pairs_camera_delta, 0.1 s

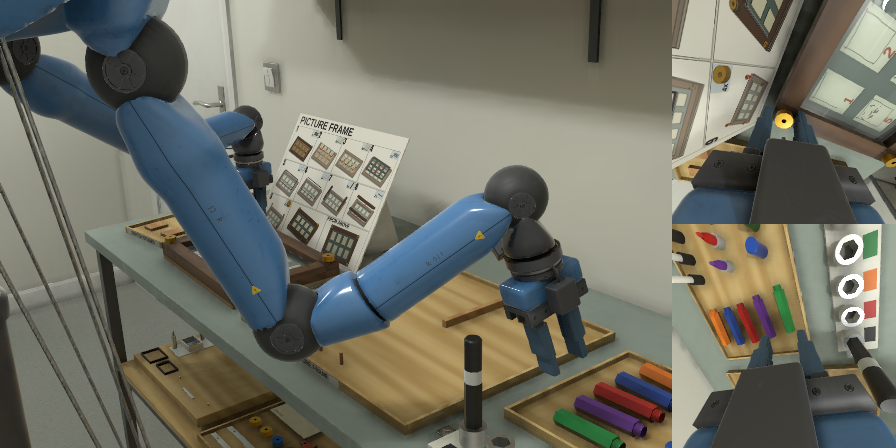R 289 167 1023, 33 90 29, -83 42 -35, 38. L -192 -19 1884, 6 95 31, -68 27 -68, 32. Base. Camera 1470, -5 -95 -31

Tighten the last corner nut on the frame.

R: position x=+0 y=+0 z=+0 | L: position x=+0 y=+0 z=+0 rotation rx=-1.3 ry=-23.5 rz=-7.8 | base forward=+0 left=+0 turn_left=+0.0
